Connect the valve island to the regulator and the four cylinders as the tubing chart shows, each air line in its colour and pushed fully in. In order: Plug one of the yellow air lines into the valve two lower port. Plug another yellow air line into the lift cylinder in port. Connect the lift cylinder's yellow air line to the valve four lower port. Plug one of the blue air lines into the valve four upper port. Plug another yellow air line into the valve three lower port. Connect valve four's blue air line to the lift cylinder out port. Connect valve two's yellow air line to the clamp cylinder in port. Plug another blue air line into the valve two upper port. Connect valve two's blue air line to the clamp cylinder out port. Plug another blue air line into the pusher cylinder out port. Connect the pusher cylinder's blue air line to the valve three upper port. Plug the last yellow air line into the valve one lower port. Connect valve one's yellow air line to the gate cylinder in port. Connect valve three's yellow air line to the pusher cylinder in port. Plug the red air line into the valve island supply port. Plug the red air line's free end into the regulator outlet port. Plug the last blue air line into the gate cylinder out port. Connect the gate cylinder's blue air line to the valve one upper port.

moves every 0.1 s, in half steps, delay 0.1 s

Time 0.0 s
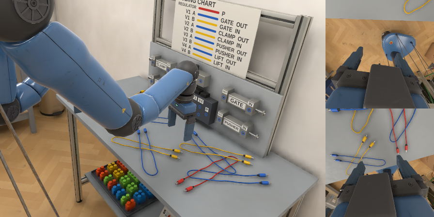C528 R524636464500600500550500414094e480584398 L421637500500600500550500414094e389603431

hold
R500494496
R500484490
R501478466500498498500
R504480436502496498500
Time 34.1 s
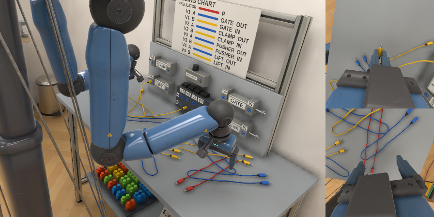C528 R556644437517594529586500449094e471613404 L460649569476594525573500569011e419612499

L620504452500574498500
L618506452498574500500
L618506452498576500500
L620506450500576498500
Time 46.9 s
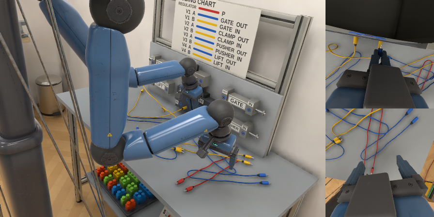C528 R556644437517594530586500449094e471613404 L548649534526594522563500423011e455600501

L508498506
L508500506
L508500506
L510498506
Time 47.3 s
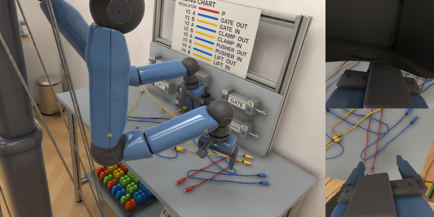C528 R556644437517594530586500449094e471613404 L550649536526594522564500423011e457598502

L512500508
L512500510
L514500510
L516500513
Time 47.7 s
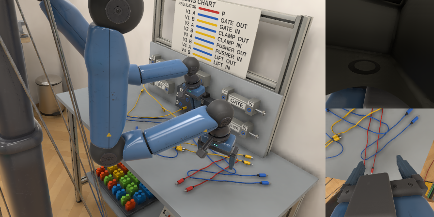C528 R555644437517594530586500449094e471613404 L551649537525594521563500423011e459597503

L518500513
L519500517
hold
L512500508
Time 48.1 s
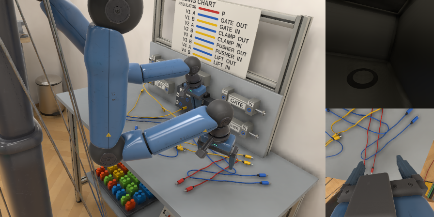C528 R555644437517594530586500449094e471613404 L552649537525595521563500423011e461595504

L508500506
L504498502
L502498500
L498498498
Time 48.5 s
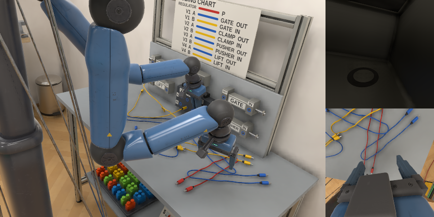C528 R556644437517594529586500449094e471613404 L552649537526594521563500423011e459596503

L498498498
hold
L498498498
hold
hold
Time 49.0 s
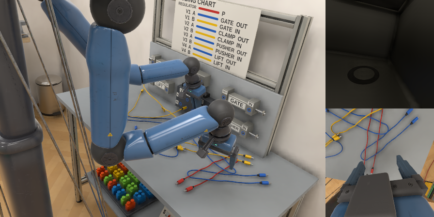C528 R556644437517594529586500449094e471613404 L552649537527594522563500423011e459597503

L496498496500500500513
hold
hold
hold
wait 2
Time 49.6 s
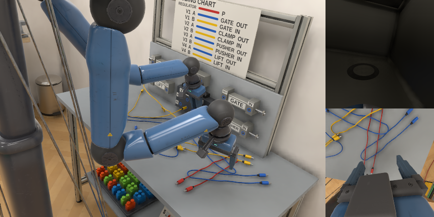C528 R556644437517594530586500449094e471613404 L551649537526594522563500423024e458597503

L498496500
L496488498
L490476492
L481462481500504500500
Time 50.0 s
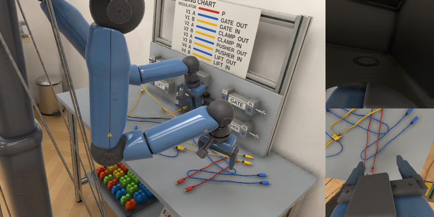C528 R556644437517594529586500449094e471613404 L550646536526594522563500423024e457598502

L477462467500510500500
L480482445500522500500
L483504421500540500500
L483524401500556502500
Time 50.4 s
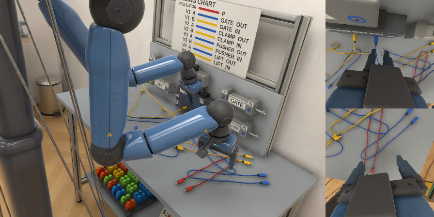C528 R556644437517594530586500449094e471613404 L545642524530594517548500412024e451602498

L484536389500566502500
L482544387500570500500
L479546395498566500500
L481540409498556500500
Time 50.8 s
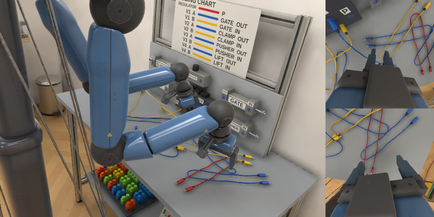C528 R556644437517594530586500449094e471613404 L541651500534594500499500400024e443607492

L484536425500544500500
L486534444500528500500
L489530462498514500500
L493522480498506500500
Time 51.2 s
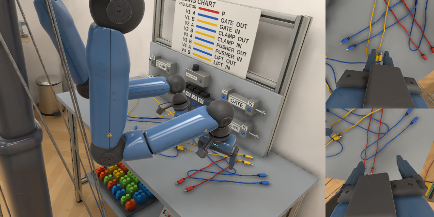C528 R556644437517594530586500449094e471613404 L538658487533594492475500403024e439608490

L498512492
L498506498
hold
hold
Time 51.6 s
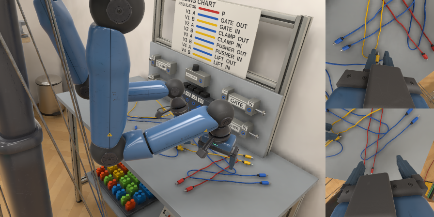C528 R556644437517594530586500449094e471613404 L538660485533594491474500403024e438608489

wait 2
L506506498
L512516496
L516528495
L514536494
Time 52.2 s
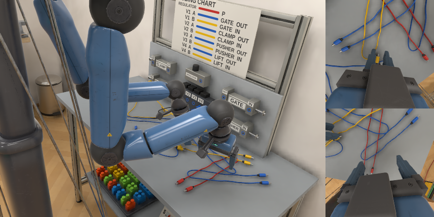C528 R556644437517594530586500449094e471613404 L540663485533594491474500403024e441607489

L508536496
L502528498500502498500
L500518500
L498512502
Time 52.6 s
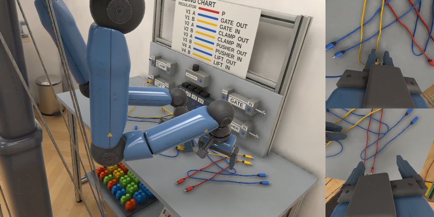C528 R556644437517594530586500449094e471613404 L541670484533594491474500404024e442607489

L490506504
L484502503
L480500505
L478502505
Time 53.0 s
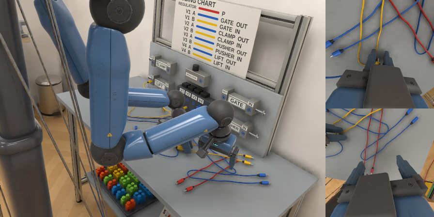C528 R556644437517594530586500449094e471613404 L539671485534594491474500404024e440608489

L478504505
L480506505
L480506505
L478506505
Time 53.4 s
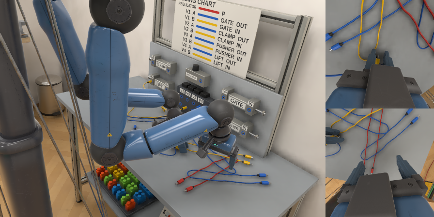C528 R556644437517594530586500449094e471613404 L535672486534594491474500404024e435609490

L478506505
L480506505
L482508505
L486508504
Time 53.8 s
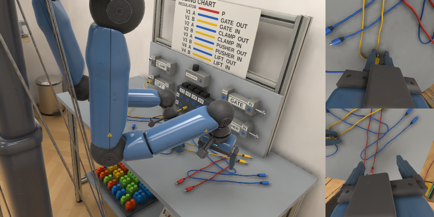C528 R556644437517594530586500449094e471613404 L531672487534593491473500404024e431610490

L490508502
L494508502500498502475
hold
hold
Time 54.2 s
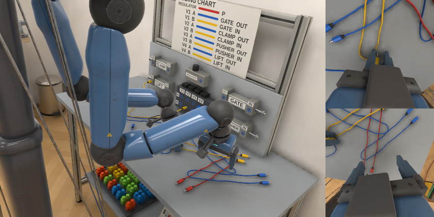C528 R556644437517594530586500449094e471613404 L530672487535593491474501403024e430611490

hold
hold
hold
hold
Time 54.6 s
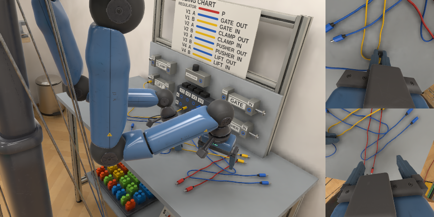C528 R556644437517594529586500449094e471613404 L530672488535593492474501403012e430611490

hold
hold
hold
hold
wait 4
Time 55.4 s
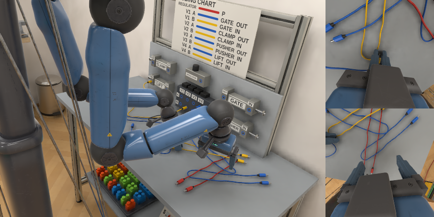C528 R556644437517594530586500449094e471613404 L530672488535593492474501403012e430611490

hold
L496502496498500504500
L496498496498502506500
L500494492498504504500
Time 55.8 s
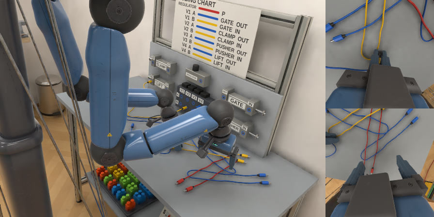C528 R556644437517594530586500449094e471613404 L529672488533594491474500403011e431611490

L508492486498508502500
L515494478500512500500
L517500473500516500500
L519502469500518500500
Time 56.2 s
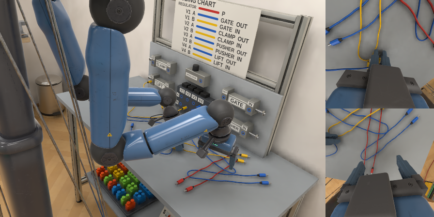C528 R556644437517594529586500449094e471613404 L531671484531594488467499406011e434610489

L519504469500518500500
L515506474500514500500
L511504480500510500500
L506504488500506500500
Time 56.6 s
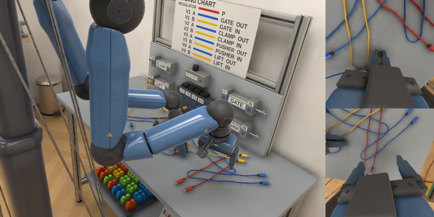C528 R556644437517594530586500449094e471613404 L535672478529594485456499410011e439608488

L504504494500504500514
hold
L500504498
hold
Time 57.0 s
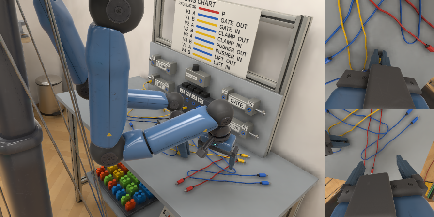C528 R556644437517594530586500449094e471613404 L536672477529594484453499412011e440608488

hold
hold
hold
hold
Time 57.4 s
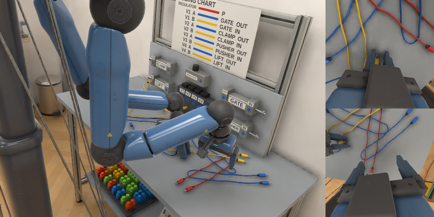C528 R556644437517594530586500449094e471613404 L536673476529594484453499412026e440608488

hold
hold
hold
hold
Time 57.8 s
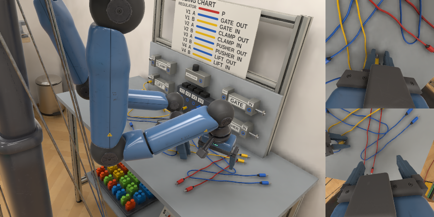C528 R556644437517594530586500449094e471613404 L536673476529594484453499412025e440608488

L490504504498496500500
L482506507500490502500
L478508513500484502500
L475508515500480502500
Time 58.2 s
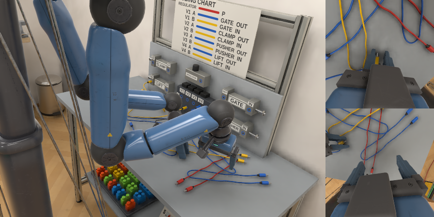C528 R556644437517594530586500449094e471613404 L534673478531594485459499409025e437609488

L475508517502486502500
L475508515502494502500
L482506511
L486508508
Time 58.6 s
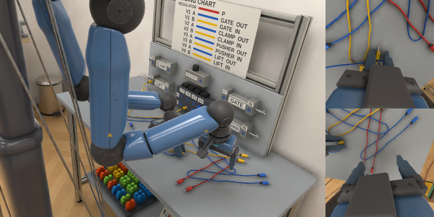C528 R556644437517594530586500449094e471613404 L531673480533594487465500406025e432610489

L490508506
L492510504
L494510504500498504475
hold
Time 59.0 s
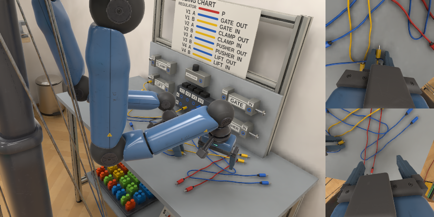C528 R556644437517594530586500449094e471613404 L530673480532594487465499406025e432610489

hold
hold
hold
hold
hold
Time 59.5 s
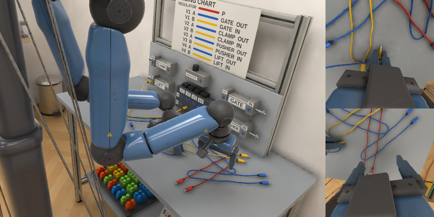C528 R556644437517594529586500449094e471613404 L530673481532594488466500406011e432610489

hold
hold
hold
L494498498
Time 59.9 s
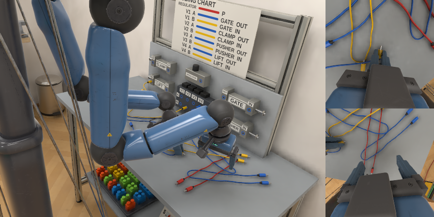C528 R556644437517594530586500449094e471613404 L530673481532594488466500406011e432610489

L494482498
L508456506
L519436519
L531424539
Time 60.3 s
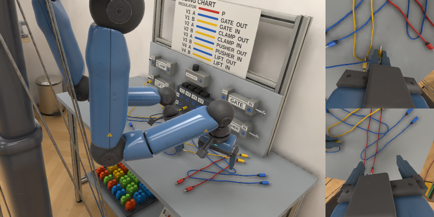C528 R556644437517594530586500449094e471613404 L531664483531594488466499406011e433610489

L540422561500494502500
L541424579502472502500
L535428591502446500500
L525434599502432500500
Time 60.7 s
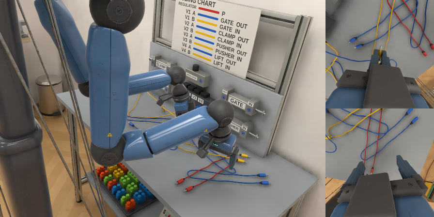C528 R556644437517594530586500449094e471613404 L540647499532594495487499401011e443607493

L517440605502426500500
L505454602502428500500
L495472596502434500500
L487494586502442500500
